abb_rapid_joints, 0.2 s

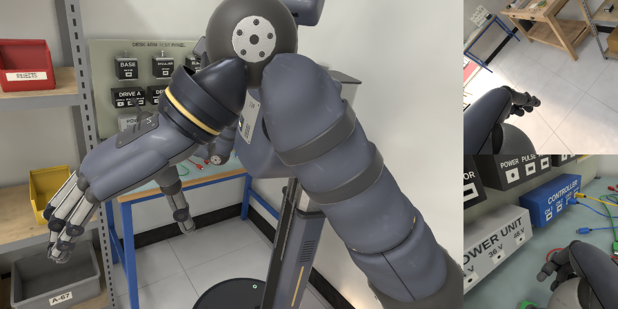R joints 6 12 23 102 -43 -95 121, 403 -584 80, 41 -51 -76, -78 -62 0, 19, tips 14 23 124, 15 71 126, 6 43 74, -10 40 66, -21 39 60. L joints 4 83 44 112 88 -102 17, 389 470 441, 0 0 -100, -100 0 0, 96, tips 15 12 123, 21 -106 124, 4 -106 125, -13 -107 122, -28 -104 102. Torso joints 755. Base. Camera 360 731 666, -24 -86 -46, -97 22 9
T_ROB_R: MoveAbsJ [6.5,12.2,23.0,101.6,-42.8,-95.3,121.2], vmax, fine, tool0;
T_ROB_R: g_MoveTo 19.4;
T_ROB_R: Set_thumb [14.5,22.8,124.3];
T_ROB_R: Set_index [15.3,71.2,125.6];
T_ROB_R: Set_middle [6.1,43.3,74.3];
T_ROB_R: Set_ring [-9.6,40.1,65.8];
T_ROB_R: Set_little [-21.0,38.8,59.6];
T_ROB_L: MoveAbsJ [3.6,82.6,44.2,111.7,88.1,-102.0,16.9], vmax, fine, tool0;
T_ROB_L: g_MoveTo 96.0;
T_ROB_L: Set_thumb [15.0,12.0,123.1];
T_ROB_L: Set_index [21.1,-105.6,124.2];
T_ROB_L: Set_middle [4.0,-106.2,125.3];
T_ROB_L: Set_ring [-12.6,-106.9,121.5];
T_ROB_L: Set_little [-28.1,-104.4,102.2];
Set_torso [754.6];
Set_base [0.0,0.0,0.0];

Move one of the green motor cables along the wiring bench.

T_ROB_R: MoveAbsJ [6.6,12.2,19.9,98.2,-42.4,-92.4,125.0], vmax, fine, tool0;
T_ROB_R: g_MoveTo 19.3;
T_ROB_R: Set_thumb [14.4,23.3,124.8];
T_ROB_R: Set_index [15.2,70.8,125.6];
T_ROB_R: Set_middle [6.5,43.2,73.8];
T_ROB_R: Set_ring [-9.7,40.1,65.8];
T_ROB_R: Set_little [-20.7,38.7,59.6];
T_ROB_L: MoveAbsJ [3.6,82.7,44.3,111.8,88.2,-102.1,16.9], vmax, fine, tool0;
